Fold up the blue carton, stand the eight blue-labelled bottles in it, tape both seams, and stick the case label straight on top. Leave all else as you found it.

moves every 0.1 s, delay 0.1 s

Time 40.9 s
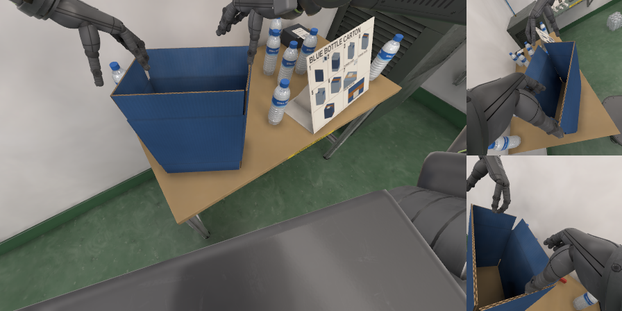C561 R502557347465594503431472566080t512493604i518585606m503586605r490586602l477585587e600527302 L446558327505597478428488431078t512507604i518418606m503415606r490414603l477415587e385529263 E483560

R545508479515464501500 L459508506514530483500e488524491
R538513481513469501500 L458512509520528481500e487533491
R531517484510475500500 L458516511524524480500e488537492
R523518488508481500500 L463518511525519481500
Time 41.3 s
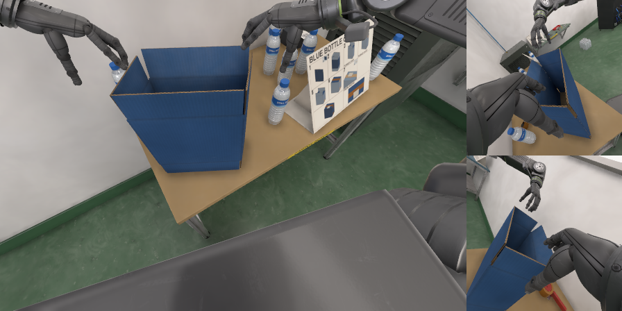C561 R516560341463593506412463530080t512493604i518585606m503586605r490586602l477585587e612540291 L433560330519598490410513459078t512507604i518418606m503415606r490414603l477415587e381535259 E483560

R518517491505486500500 L469517509522515483500
R511511494503491500500 L480511505515509489500
hold
hold
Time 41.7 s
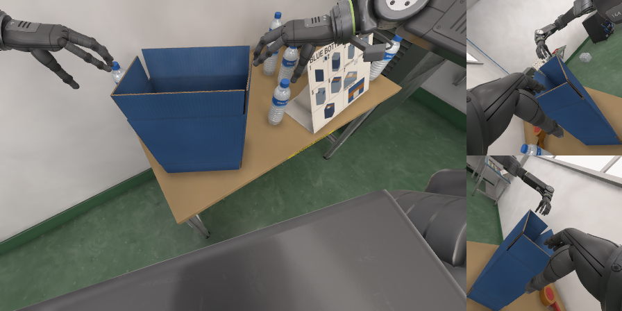C561 R522565338462592506409462514080t512493604i518585606m503586605r490586602l477585587e615545287 L424565334536593507409537479078t512507604i518418606m503415606r490414603l477415587e379546257 E483560

hold
L500500499
R500500499
R501507500500499500500 L501507498
R501520501500498501500 L503520497500499499500
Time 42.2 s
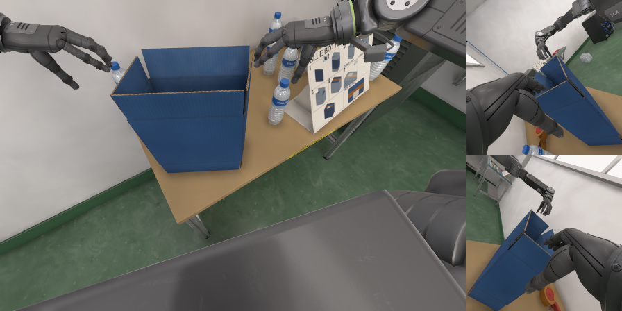C561 R522565338462592505408462513080t512493604i518585606m503586605r490586602l477585587e615545287 L424565334537593508409538480078t512507604i518418606m503415606r490414603l477415587e378547257 E483560

R500531502500498503500 L505531497501499497500
R495535501501499504500 L509535498501499495500
R486530500501500504500 L515530499e500515500
R475520498 L525520500e502509503
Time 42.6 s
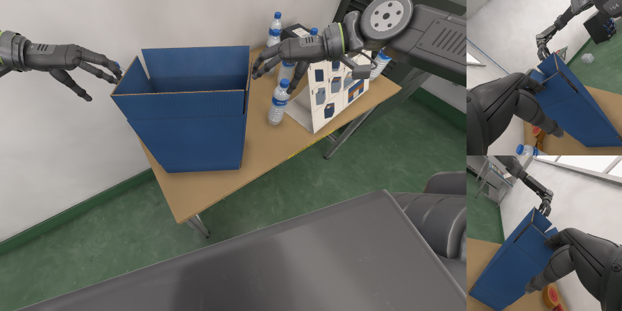C561 R521575339459591505410459511080t512493604i518585606m503586605r490586602l477585587e615547287 L426575334540591509411541480078t512507604i518418606m503415606r490414603l477415587e378551255 E483560

R468514497 L532514500i500496499e503504505
R466515497500500499500 L535516500500500501500i500494498e505504510
R469522497499500495500i501502499 L533522501499500505500i500492497e506504511
R474529497499499489500m502503500 L527529501498500510500i501490497e507501513
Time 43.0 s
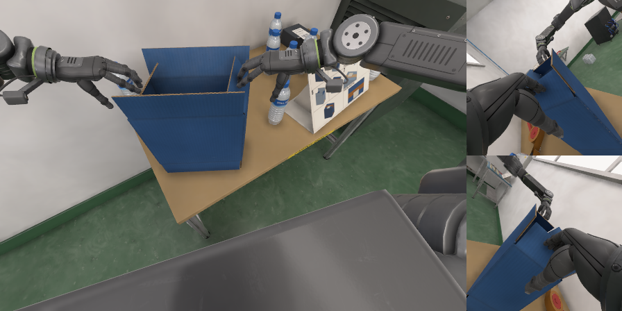C561 R512580339458591505410458511078t512493604i517584606m502583605r490586602l477585587e612546293 L435580335540591509411541479077t512507604i517420607m503415606r490414603l477415587e378554257 E483560

R483531497498499483500e476481528 L518532500496500517500i501490496e507494515
R495530498498499476500m501505500 L506531499495500523500i501492497e508486516
R505525500497500471500m500501500 L495527499493500528500i501495497
R513518501497501468500i501504499m499499500 L487518499493500531500i501496497
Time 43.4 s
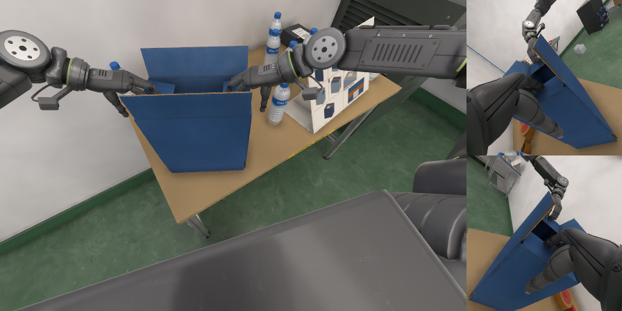C561 R507590338476597502404476511079t512493604i517583606m504587605r490586602l477585587e605541301 L440590335523597505405524478081t512507604i518413605m503413605r490414602l477415587e380552260 E483560

R517510502497501469500i501504498e479480516 L483511499493500531500i500499499m501503500r500501500
R520505502497501472500e484486512 L480505499494500528500i500502501
R518502502498500479500i500501499e487491509 L482502499495500521500i500503501m501504500r500503500
R512500501499500487500i500501499m500497500 Li500503501r500504500
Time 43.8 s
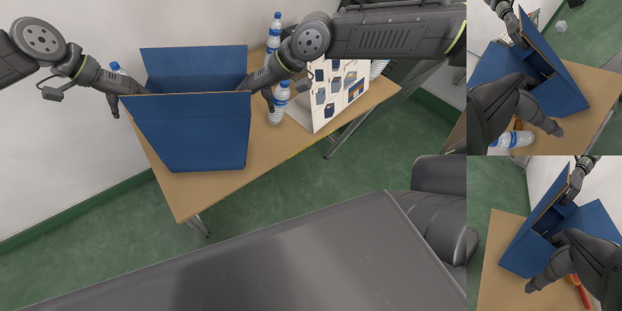C561 R513594338509600498401509512080t512493604i518586605m503588605r490588601l477585587e599534306 L434594334491600498403491478081t512507604i518412604m503413605r490412602l477413586e383545265 E483560

R502499499500500498500m500497500r500498501 L497502499499499502500r500504501l499503502
R491499498501501510500i500500498m500497500 L505502499502499490500m500504501l498504503
R484497497502501521500i500501498m500497500l499497502 L513499499504499480500r500505501l498507504
R481493497503501528500i500501499m500497501r500498501l499497502 L517495499505499473500l498506503
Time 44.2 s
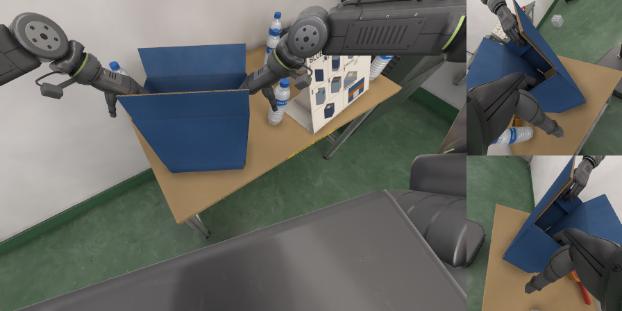C561 R514594338510599499401510511080t512493604i518586605m503587605r490587602l477586587e597533307 L433594334490599498403490478080t512507604i518414605m504415605r490413602l477413586e384543266 E483560

R481485497504501528500i500500501m500497501l500499501 L518486499505499473500
R483475498503501524500r500499500 L516475499505499477500l499499499e493512491
R485463498502500515500m500501500r500500499l500501499 L516463499504499485500m500499500r500499500l500496498e498497496
R486452499501500505500r500501499 L514452499501500495500m500498500r500498500l500495498e503480503
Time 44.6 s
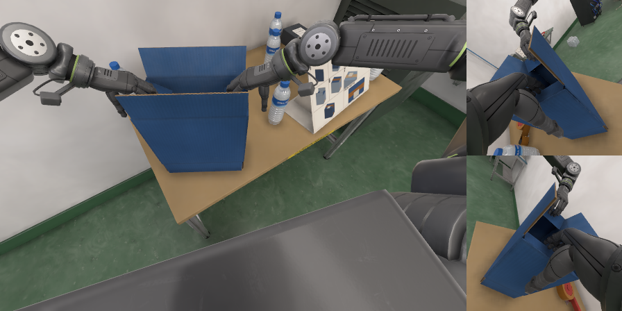C561 R507589338482598502402482512079t512493604i518586605m503584606r490585603l477584588e603539303 L440589334517598504404518478079t512507604i518414605m504417606r490417602l476420590e381550262 E483560

R483447504499499497500 L516448495500500503500r500498500
R477449512497498492500e468468520 L519449488500501508500r500498500
R470457522495497491500e455468528 L522457479501502510500r500499500
R464469533493496492500e446475533 L524469471503503509500
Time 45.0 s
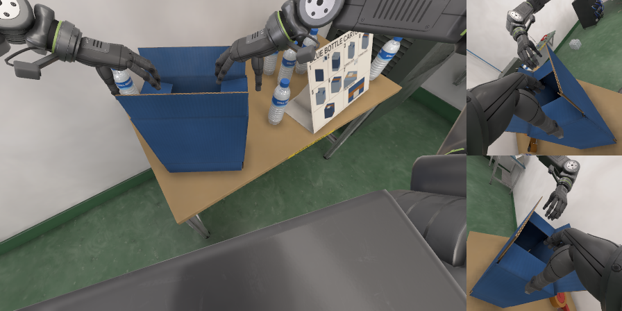C561 R501573340484599500402484511080t512493604i518586605m503585606r490586602l477583589e599533306 L446573333515599505404515478080t512507604i518414605m504415606r490414602l476415588e382542263 E483560

R461479540492495494500e439485535 L524480465504504508500
R460486544492495495500 L525486461505505507500
R459488545492495495500 L526488460505505506500
R459489546492495495500 L526488460505505506500
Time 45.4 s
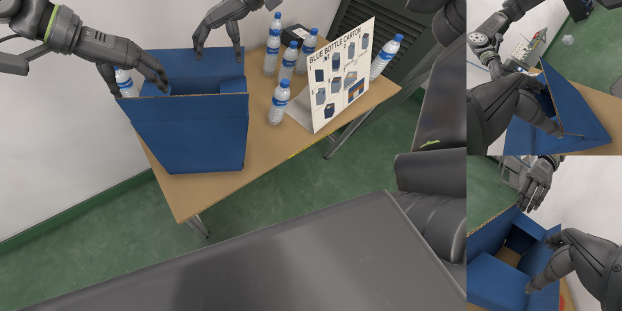C561 R489566353492599490400493506080t512493604i518586605m503585606r490586602l477583589e580526316 L454566322505599509402507483080t512507604i518414605m504415606r490414602l476415587e382534260 E483560

R462490543492495496500 L525489462505505506500
R466492538494496496500 L522491466504504505500
R475494527496497497500 L516494475503503504500
R486497514 L509496485
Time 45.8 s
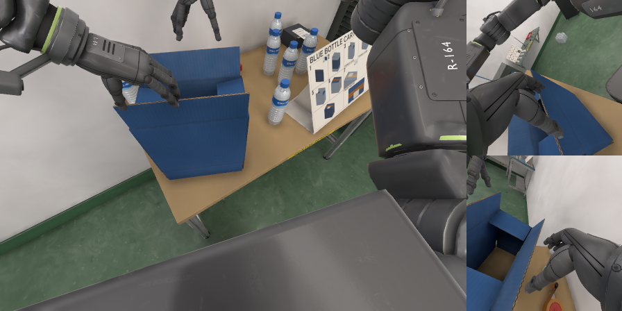C561 R477562367499598480400499501080t512493604i518586605m503585606r490586602l477583589e555528324 L461563310499599515401501488080t512507604i518414605m504415606r490414602l476415587e382530257 E483560

R495499505
R500500501500500500500
hold
hold
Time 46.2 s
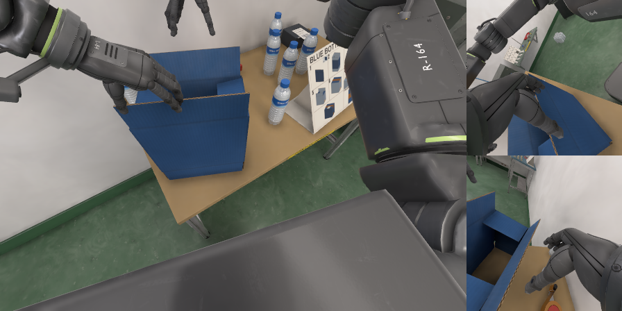C561 R474562370500598479400500500080t512493604i518586605m503585606r490586602l477583589e545530325 L462562308498599516401500489080t512507604i518414605m504415606r490414602l476415587e382529257 E483560

R501500499 L501500499
hold
hold
R502500498
R503500497
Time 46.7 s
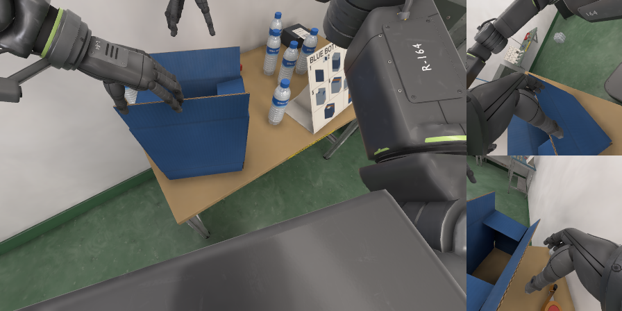C561 R474562370500598479400500500080t512493604i518586605m503585606r490586602l477583589e545530325 L463562308498599515401500489080t512507604i518414605m504415606r490414602l476415587e382529257 E483560

hold
hold
hold
hold
R495500493500497500500e492498499 L502512493500497500500
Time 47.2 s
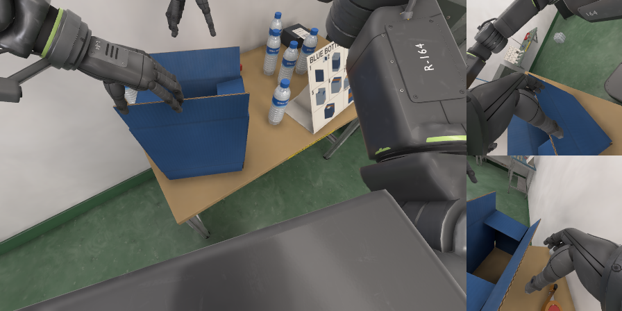C561 R475562370500598479400500500080t512493604i518586605m503585606r490586602l477583589e546530325 L463562308498599515401500489080t512507604i518414605m504415606r490414602l476415587e382529257 E483560

R490503489500493500500 L504526489500493500500e496504494
R488509487501492500500 L505538488500492500500e495508495
R489515489500494500500 L504543490500494500500e494511497
R494523493 L503545495e496515502
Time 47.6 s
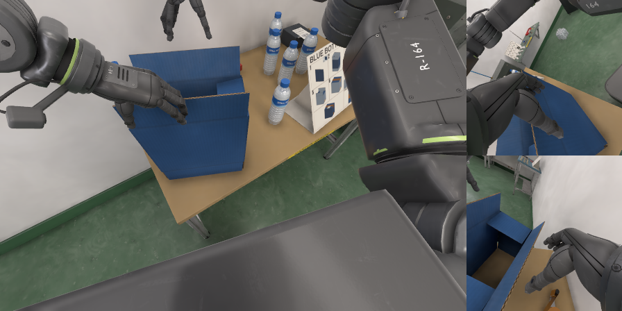C561 R472563367501598479400500493080t512493604i518586605m503585606r490586602l477583589e544529325 L464570305497599515402500483080t512507604i518414605m504415606r490414602l476415587e381530255 E483560

R498526495 L502545499e497517504
R502522491500499500500 L501539502
R504514484 L500531502
R505505477 L500521502501500500500
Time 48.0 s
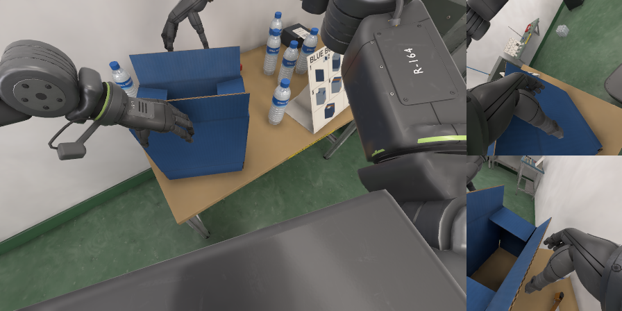C561 R471571365502598479400500491080t512493604i518586605m503585606r490586602l477583589e545532326 L464585305497599515402500481080t512507604i518414605m504415606r490414602l476415587e380535256 E483560

R505500472 L500514501
R505499468
R505501467
R505506467e522495496 Ll499500500
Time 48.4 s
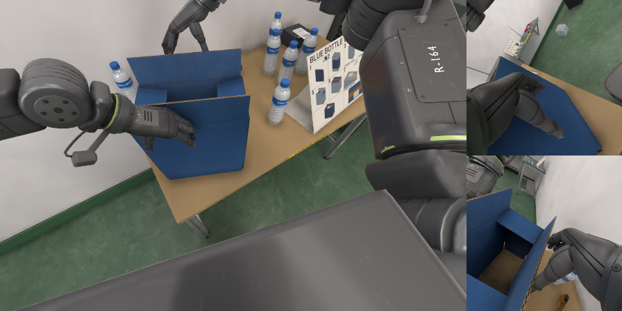C561 R472572356502598480400500491080t511493604i517586605m503585606r490586602l477583589e553531326 L464589306497599516402500481080t512507604i518414605m504415606r490414602l478415587e380538257 E483560

R505511468t502501500e519497497 Ll498500500
R505517472t503501501e516501498
R504521476e513505499 Ll497500500
R503525481t505501501e509508500 Ll496500500
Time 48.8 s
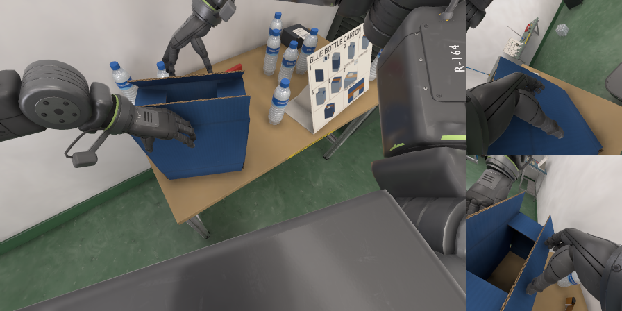C561 R473575347502598480400500491080t510493604i516586605m503585606r490586602l477583589e560530324 L464589306497599516402500482080t512507604i518414605m504415606r490414602l479415587e380538257 E483560

R503524486t506501501i503499501
R501509497t507502501 Ll495499500
R499493509t507502501i502499501m501500500 L501497500l494499500
R497487524i500499500 L501488499
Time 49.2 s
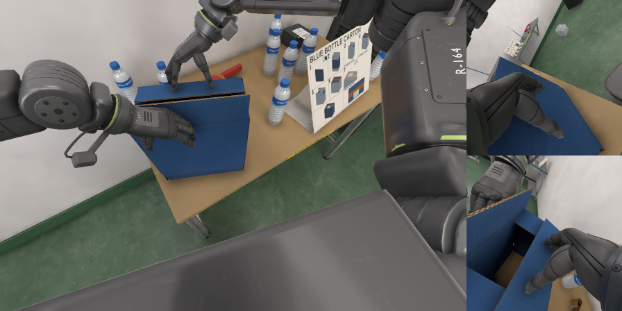C561 R474580344501598479400499491080t512493604i519586605m502586605r490586602l477583588e562531324 L464589306497599516402500482080t512507604i518414605m504415606r490414602l478415587e380538257 E483560

R495490535i499500500 L501478498l496501500
R495500538e471509506 L501470496
R495510534t499502500 L501467497l498499499
R497521521t498500500 L501470498l499501500
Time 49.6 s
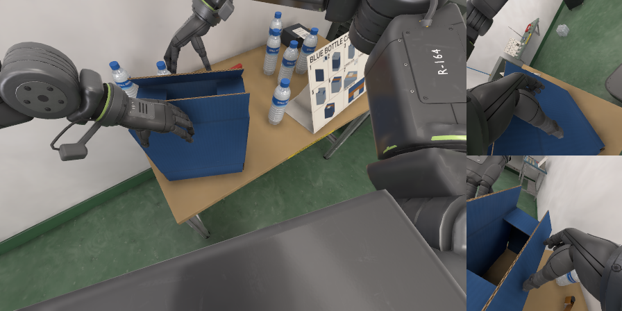C561 R472577355502598478400500491079t517494605i518585606m503586605r490586602l477583588e556533326 L464582305497599516402500481080t512507604i518414605m504415606r490414602l473416587e380536256 E483560

R500527508t497499500 L501474500l501501501
R501526500t497499500 L500481507l502502501e504492503
R502520497 L498487515l503499500e505493506
R501512498 L497494524l501497499
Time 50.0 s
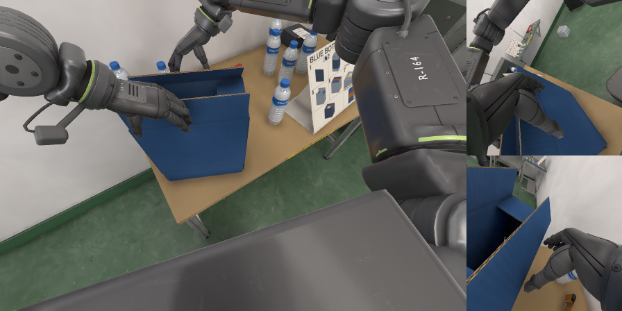C561 R472585358502598479400500491079t514493604i518585605m503586605r490586602l477583588e553537327 L464574306497599516402500481080t512507604i518414605m504415606r490414602l475416588e380532256 E483560

L496499529l501499500
Rt501500500 L496504532
Rt503500500 L495509532
R501501497500500500500 L496516529
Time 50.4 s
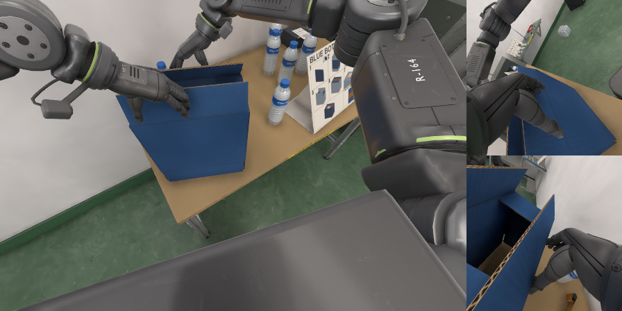C561 R472587359501598479400500491080t508493604i515586605m503586605r490586602l477584588e553539327 L463574316497599516402500482080t512507604i518414605m504415606r492414602l481415587e383532260 E483560

Rt506500500 L496523525r498500500l495500500
Rt508499501 L497527520m499499500r494500501l497500500
R501499498t509499501i504499500 L498525514r493501501l499499500
R500489502t510499501 L499509504m498500500r494502501l500498499
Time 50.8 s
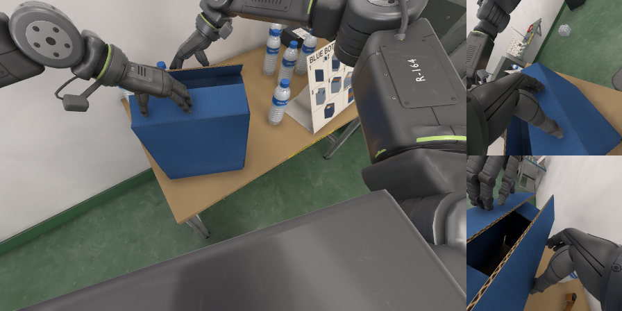C561 R472588359501598480400500492080t508493604i515586605m503586605r490586602l477584588e553539327 L461580323498599516401501483080t512507604i518414605m507414605r492413602l476417588e384536264 E483560

R499477506i504499499 L501490493m496500501r498501500e500491497
R499464508t509500500i504500500 L503474480m496501501r501500500e497481489
R499455506i501501500 L505465469m496501501
R500449503t499500500i499501500e489478495 L507461460
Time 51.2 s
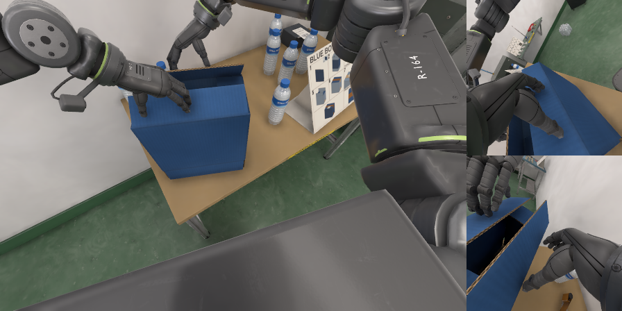C561 R471580360501598479400500491079t518493604i520585605m503586605r490586602l477584588e551537326 L462577320498599516402501482080t512507604i518414605m504414605r489414602l476415587e384535263 E483560

R500447500t495500500i498500500e489476494 L507460455
R500451499t495500500e489478494 L507464457
R501459499t497500500e489483495 L506470463m501500500
R501473499t498500500 L504480475
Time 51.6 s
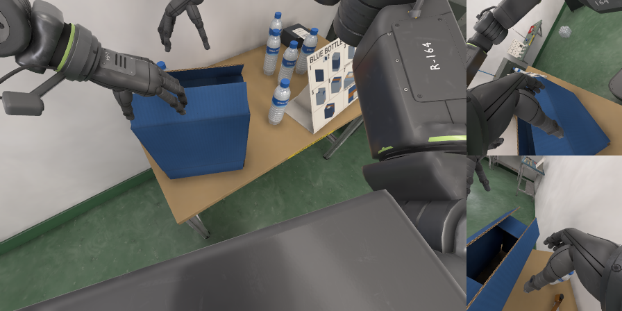C561 R471564361501598479400500491080t514493604i518585605m503586605r490586602l477584588e548529325 L464564307497599516402500481080t512507604i518414605m503414605r490414602l476415587e382528256 E483560

hold
hold
hold
hold
